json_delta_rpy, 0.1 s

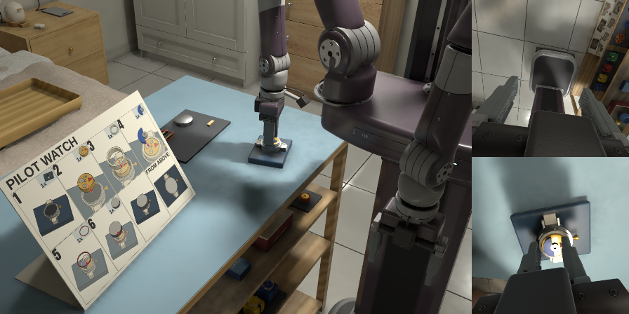R -18 -414 63, 0 0 -100, -96 -30 0, 33. L 342 69 141, 0 0 -100, 0 -100 0, 94. Base. Camera 1075 197 827, -69 -46 -56, -55 83 0

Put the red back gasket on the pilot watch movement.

{"right": {"position": {"x": 3.4, "y": -10.9, "z": 5.3}, "rotation": {"roll": 0.0, "pitch": 0.0, "yaw": 2.5}, "grip": 0.72}}
